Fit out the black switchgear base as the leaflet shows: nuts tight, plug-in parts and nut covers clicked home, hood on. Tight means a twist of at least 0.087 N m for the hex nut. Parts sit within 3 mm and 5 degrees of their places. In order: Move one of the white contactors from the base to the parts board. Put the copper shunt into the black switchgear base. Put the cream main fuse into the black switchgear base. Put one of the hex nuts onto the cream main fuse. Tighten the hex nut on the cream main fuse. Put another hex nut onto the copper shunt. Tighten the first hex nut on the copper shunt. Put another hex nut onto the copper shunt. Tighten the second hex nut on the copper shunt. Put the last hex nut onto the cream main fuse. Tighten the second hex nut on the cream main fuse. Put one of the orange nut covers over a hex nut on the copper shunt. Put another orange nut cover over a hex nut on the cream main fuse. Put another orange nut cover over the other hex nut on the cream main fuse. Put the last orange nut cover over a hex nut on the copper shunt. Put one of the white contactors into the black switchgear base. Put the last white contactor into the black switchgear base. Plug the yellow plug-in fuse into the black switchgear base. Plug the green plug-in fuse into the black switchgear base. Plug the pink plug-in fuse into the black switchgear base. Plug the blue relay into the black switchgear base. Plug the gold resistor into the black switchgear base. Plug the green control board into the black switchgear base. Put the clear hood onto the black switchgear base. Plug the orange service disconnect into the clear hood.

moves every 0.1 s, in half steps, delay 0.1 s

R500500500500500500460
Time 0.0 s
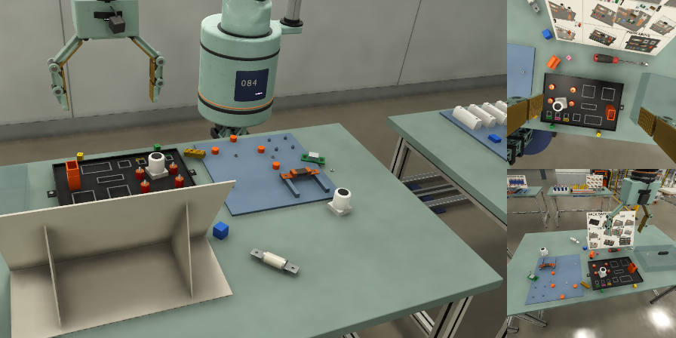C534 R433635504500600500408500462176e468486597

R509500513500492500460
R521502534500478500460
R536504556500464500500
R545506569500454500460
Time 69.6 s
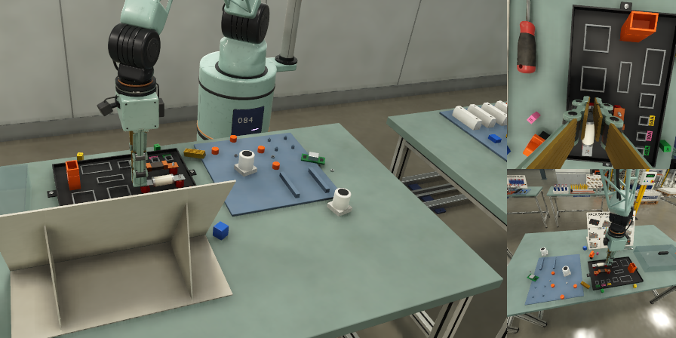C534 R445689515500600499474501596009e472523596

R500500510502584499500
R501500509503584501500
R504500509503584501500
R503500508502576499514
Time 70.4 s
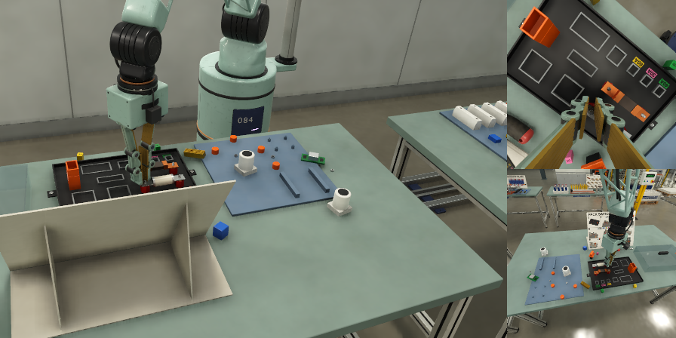C534 R445689518500600499561500579013e472522598

hold
hold
R498500497501466502500
R497500492501432502500
R499500488500416500500
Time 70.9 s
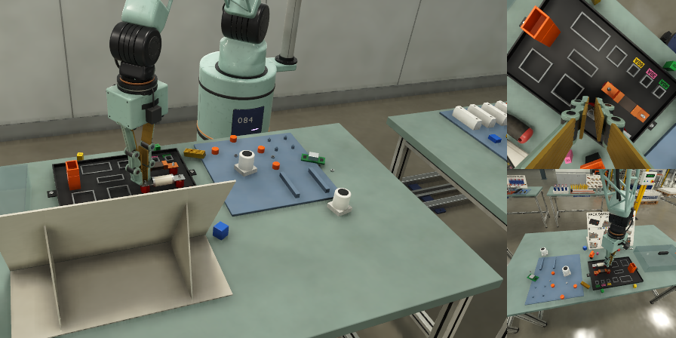C534 R445689518500600500555500584013e472522597

R500500490500416500500
R502500492500414500500
R503500491500412500500
R503500493500422500487
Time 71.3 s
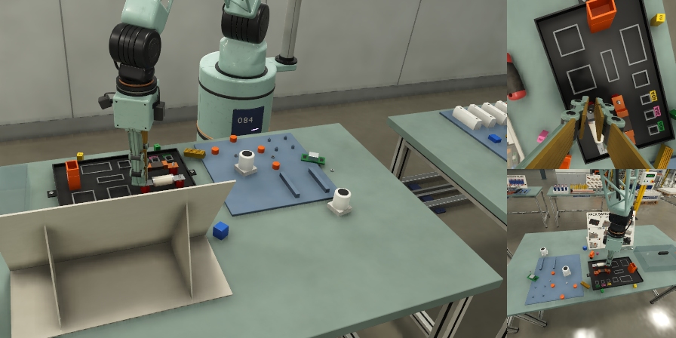C534 R445689515500600500497500600013e472523596

R502500496500454500500
hold
hold
R500500500499508498500
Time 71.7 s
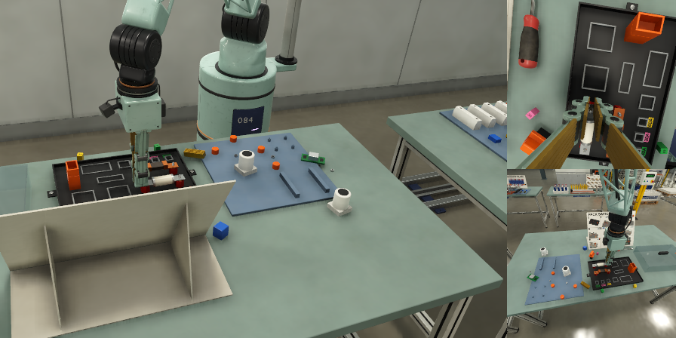C534 R446689514500600500461500592010e473523595

R499500503500526500500
R498500504500544500500
R499500506501552502500
R499500506500554500500
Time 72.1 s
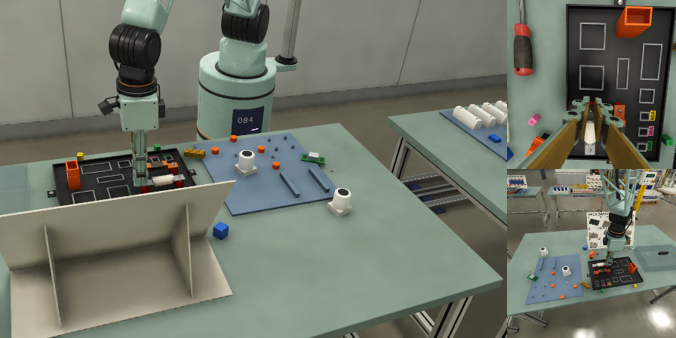C534 R446689515500600500477500597009e472523596

R501500504500554500500
R501500504502546499500
R501500502502526499500
hold
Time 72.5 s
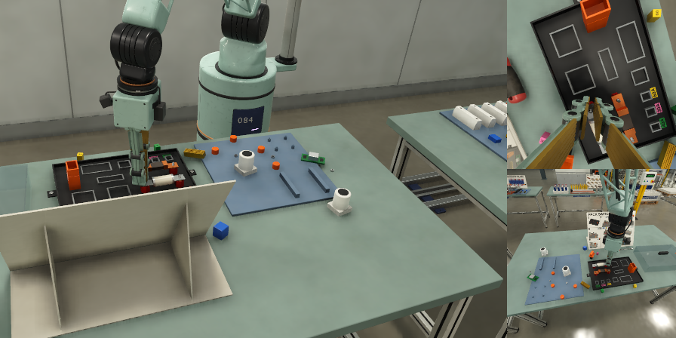C534 R446689516500600499510501600010e472522596

R500500500500502500500
hold
hold
R500500500500500500514
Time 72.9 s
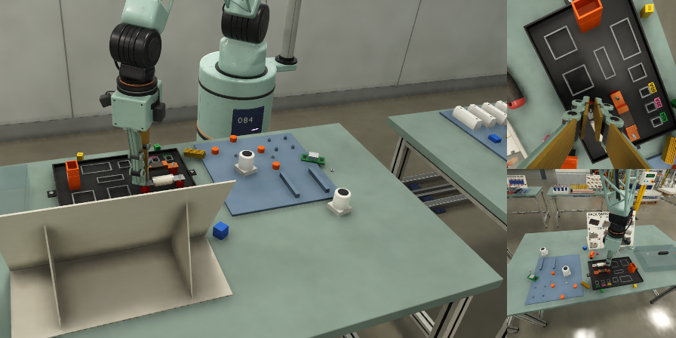C534 R446689516500600500517500599010e472523596

R500500500500500500506
hold
hold
hold
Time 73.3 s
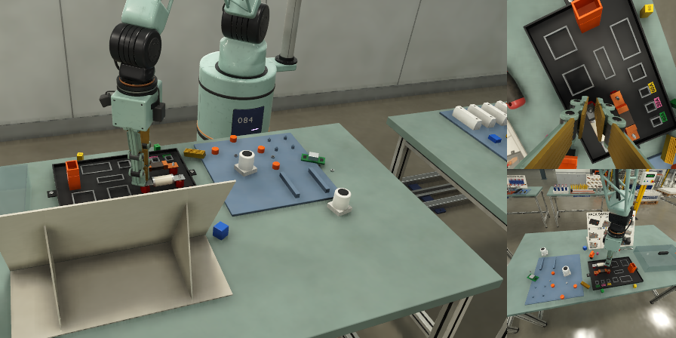C534 R446689516500600500517500599016e472523596

hold
R506474505500500500504
R517450515500496500500
R544450536498482501500
R566478554500468500500
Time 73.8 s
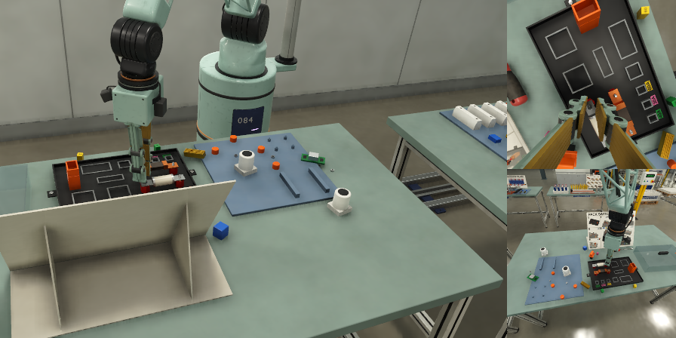C534 R447684517500600500516500599020e474520599

R581498566500462500500
R582504567502464499500
R582508567502464499500
R582510567503464498500
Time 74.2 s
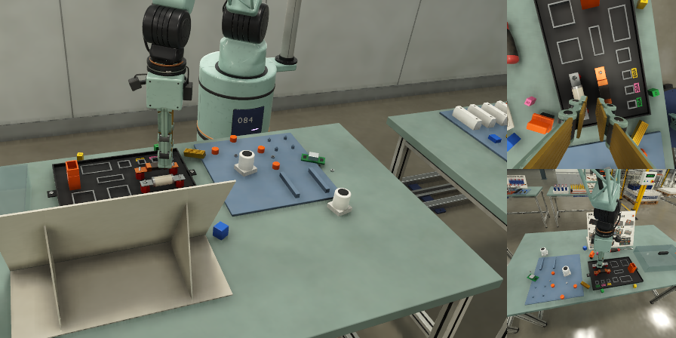C534 R462682529499600499492501600020e483511608

R583508569503464498500
R582508567503466498500
R582508567503464498500
R581508566503464498500
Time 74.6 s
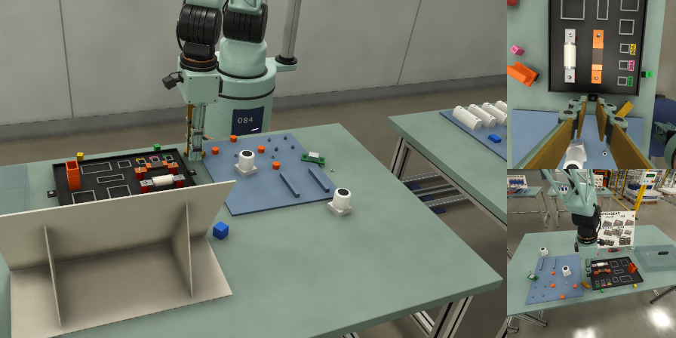C534 R479684543499600499468501595020e492506615

R582508567503464498500
R583508569503466498500
R582510567502466496500
R576512562504468495500
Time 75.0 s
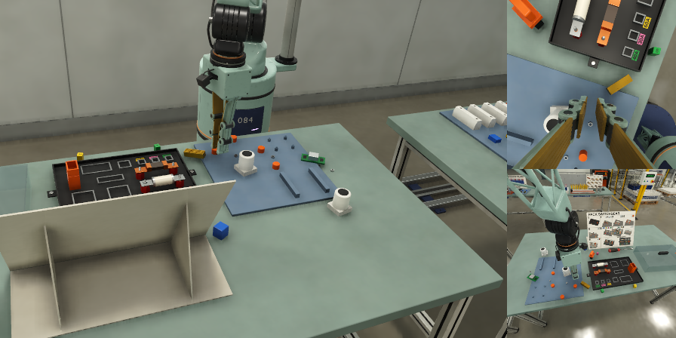C534 R496685557498600498445500583020e501501622

R555518545504476495500
R532524526503486498500
R512518511503494498500
R504508502502498496500
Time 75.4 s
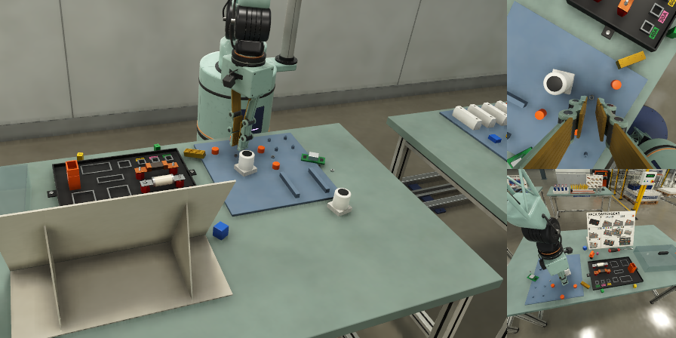C534 R507689567499600499431500572020e508500623

hold
hold
hold
hold
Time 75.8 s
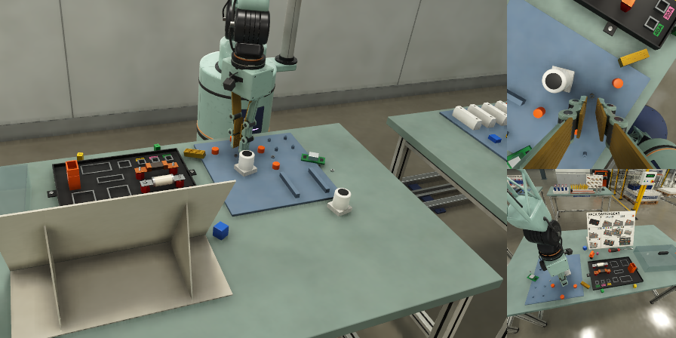C534 R508690567500600500430500572020e507501622

R500514500
R501528502
R501532502
R500524500
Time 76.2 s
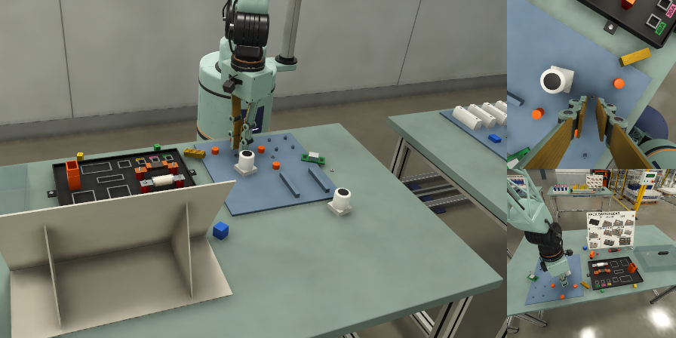C534 R508693567500600500430500572020e507502620

R500512500
hold
hold
R500504500500500500480
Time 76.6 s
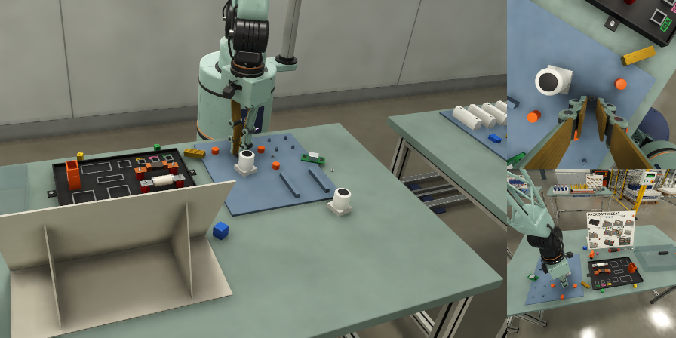C534 R508695567500600500430500572020e507504617

hold
hold
hold
R502502499
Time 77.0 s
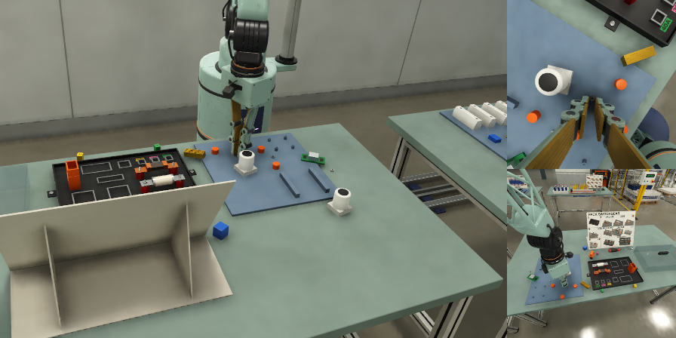C534 R508696567500600500430500572010e507504617

hold
hold
hold
R488476493500494500500
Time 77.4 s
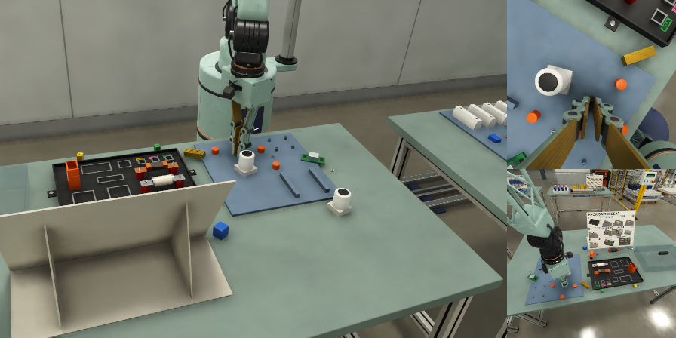C534 R508696567500600500430500572009e507504617

R472454483500488500500
R443454469502476499500
R420474453502466499500
R404486444501460502500
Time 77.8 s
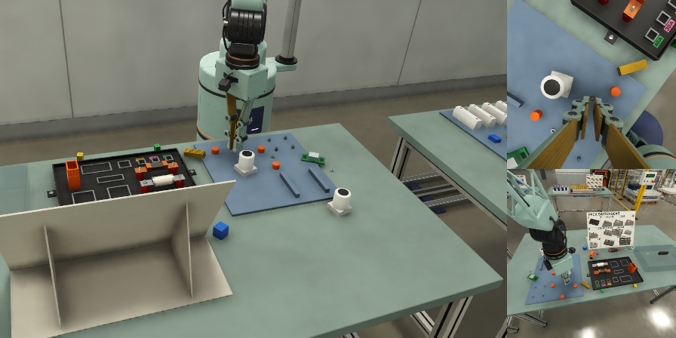C534 R502689564501600499424501565009e504501622

R402484446499460503500
R404484444498460504500
R405484446498460504500
R405486446496460505500
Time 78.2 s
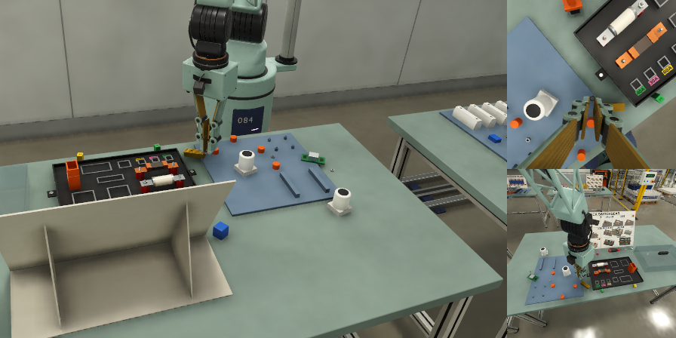C534 R483686553503600501409502541009e493504618

R410490450496462505500
R434502463499472506500
R460514477499484506500
R482516488
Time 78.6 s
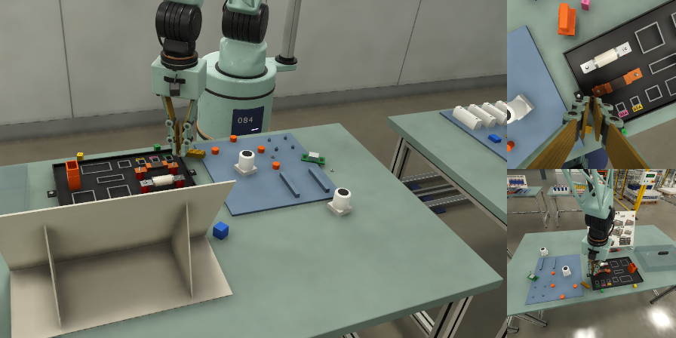C534 R466684543503600501401502516009e484507614

hold
hold
hold
R500506500
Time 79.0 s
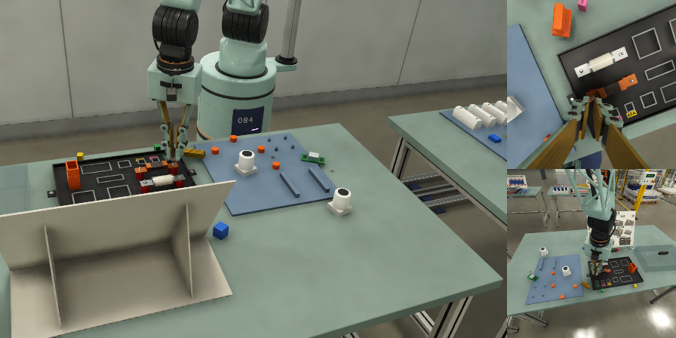C534 R464686542500600500401500514009e483509612

R500514500
R500518500
R500514500
R500508500
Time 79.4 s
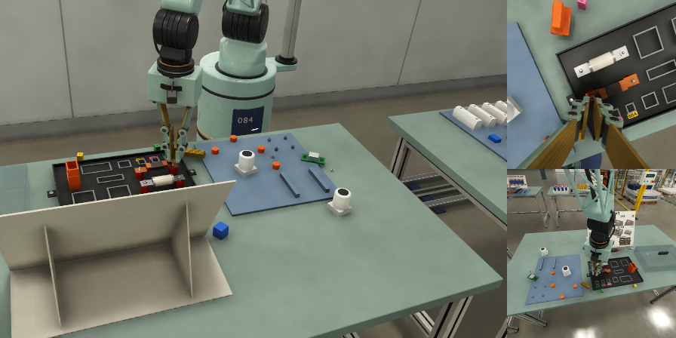C534 R464688542500600500401500514009e483510611

hold
hold
R504502499500532500500
R508502497500566500500
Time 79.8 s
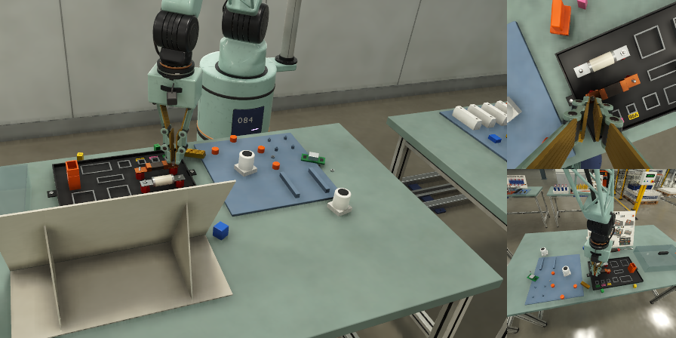C534 R464688542500600500401500514009e483510610

R509502496500582500500
R508502494501582497500
R507502493499584496500
R504502492498584497500
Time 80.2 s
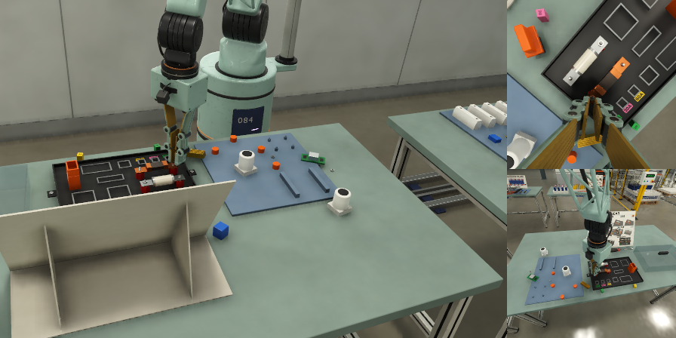C534 R466689541499600501421499561009e484510610

R504502492497582499500
R503502491497582499500
R500502490499584498500
R500502490499586498500
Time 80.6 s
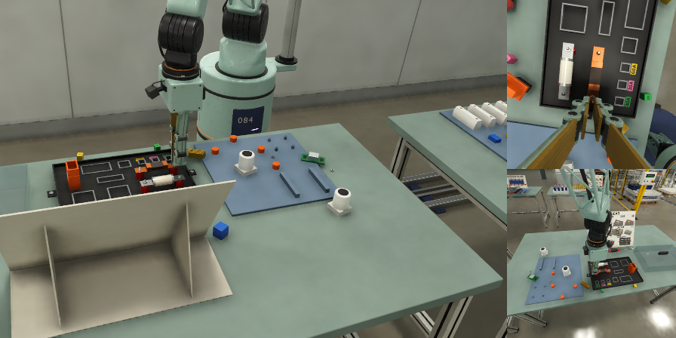C534 R467689539499600500469500595009e484511609

R498502489497586499500
R496502491498586501500
R494502492498586501500
R494502492500576500515
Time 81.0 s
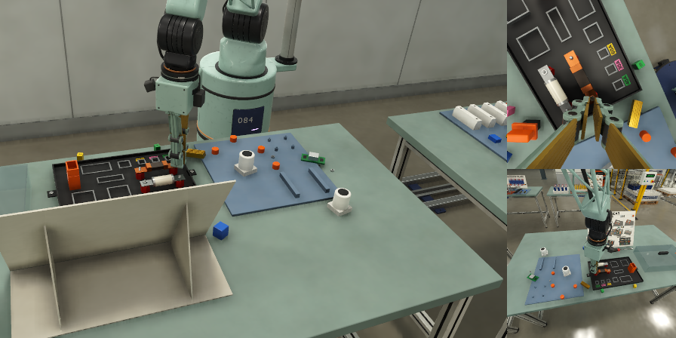C534 R467689537500600500522500598009e484511608

R495502496498544501504
R497502499497516499500
hold
hold
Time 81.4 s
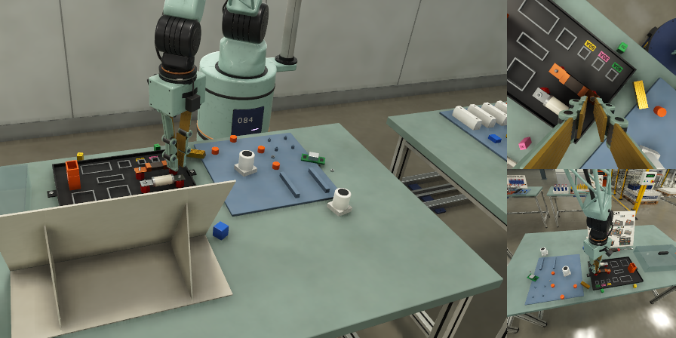C534 R466689536500600500561499579015e484512607

hold
R500500500501490502500
R502500503501458502500
R505500507500430500500
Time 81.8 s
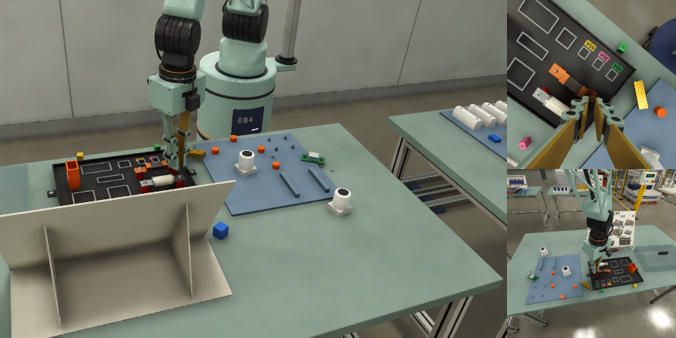C534 R466689536500600500560500580013e484512607

R504500509500416500500
R502500511500416500500
R502500511500416500500
R500500510500416500500
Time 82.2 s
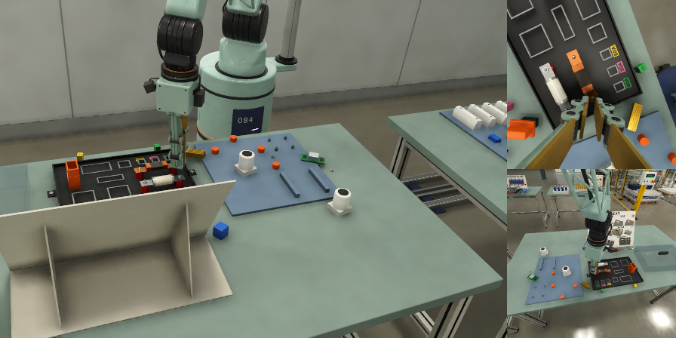C534 R467689538500600500509500600013e484511608

R498500511500416500500
R495500511500416500500
R494500509500416500500
R493502507502416499500
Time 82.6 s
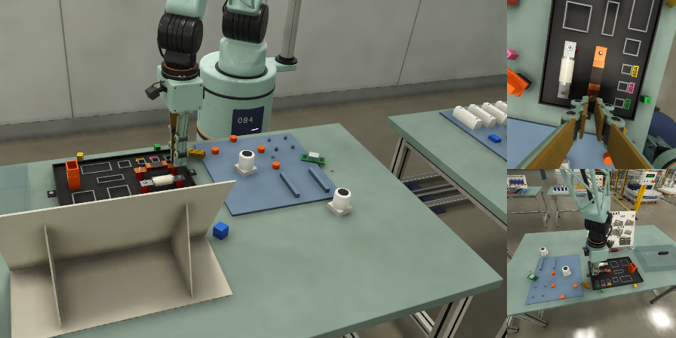C534 R466689540500600500450500587013e484510609

R493502507502414499500
R492500506500414500500
R491500504500416500487
R492500503500438500500
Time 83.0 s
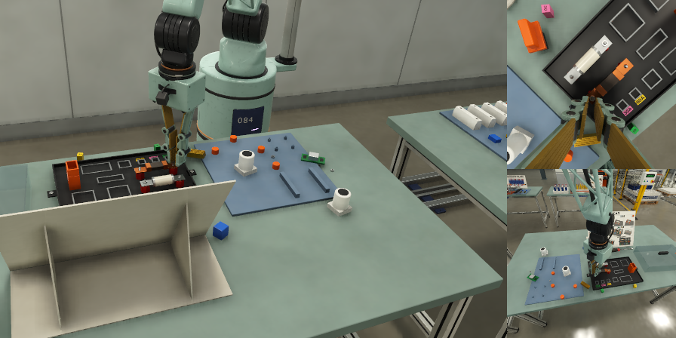C534 R465689541501600500409501542013e483510610

R496502501500468500500
R503500501501512502500
R506500498501554502500
R509500496500580500500
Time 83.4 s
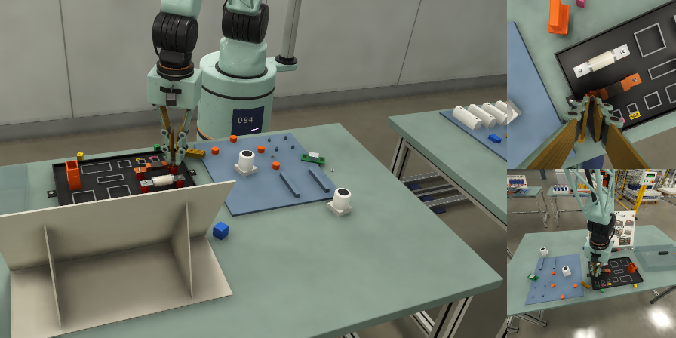C534 R464689542500600500402500519009e482510610

R508500494499586498500
R507500493499586498500
R507500493499584498500
R504500492499584498500
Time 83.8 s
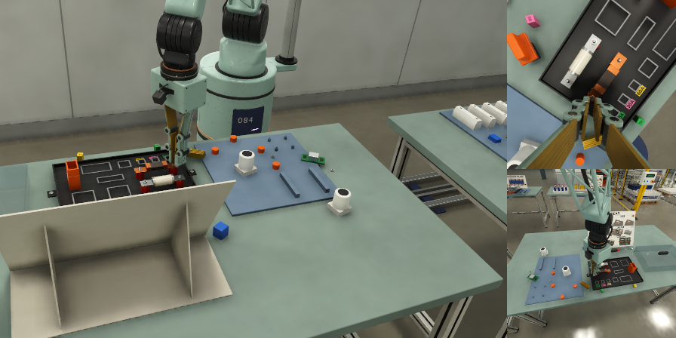C534 R466689541500600501429499570009e484511609

R503500491499584498500
R502500492500586500500
R500500490498586501500
R499500491498584501500
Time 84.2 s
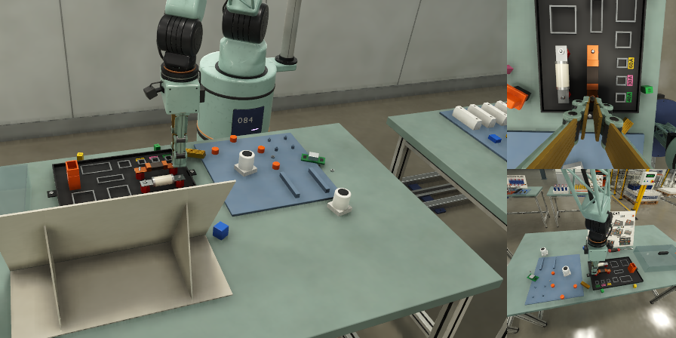C534 R467689539500600501482499598009e484511608

R496498491497584499500
R494498492500586500500
R495498493498576501514
R495498496499548503504
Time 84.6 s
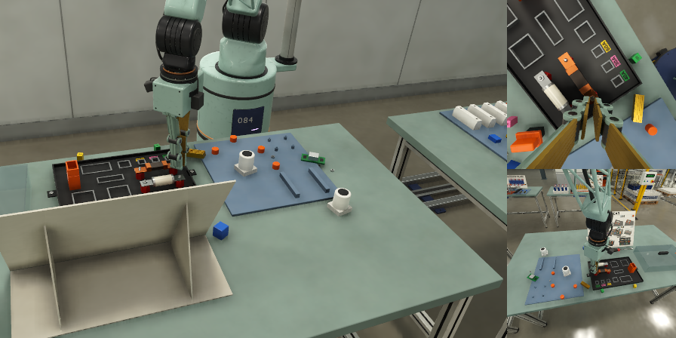C534 R467689536501600501542499591009e484512607

R497498499498522501500
hold
hold
hold
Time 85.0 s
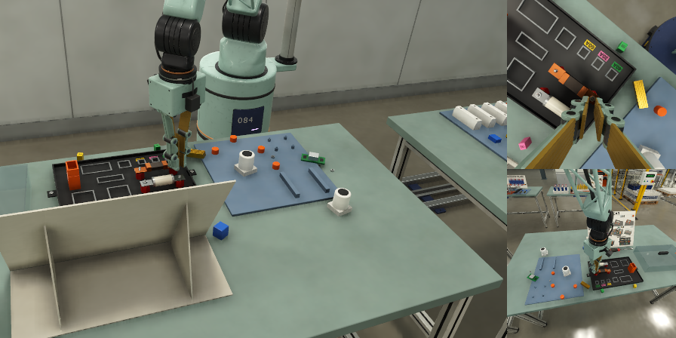C534 R466689536501600500562500579013e484512607

hold
hold
R502500503500466500500
R505500507500432500500
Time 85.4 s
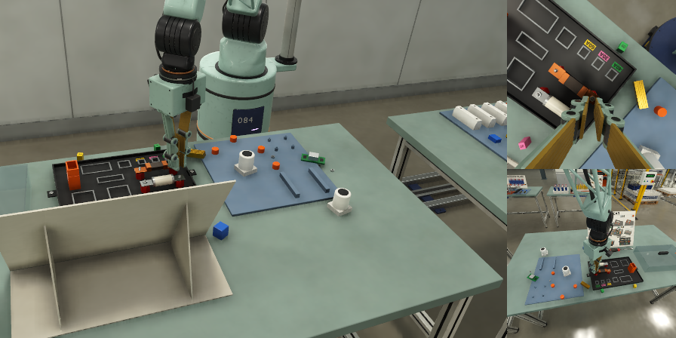C534 R466689536501600500560500580013e484512607

R504500509500416500500
R502500511500414500500
R501500512500414500500
R500500510500416500500
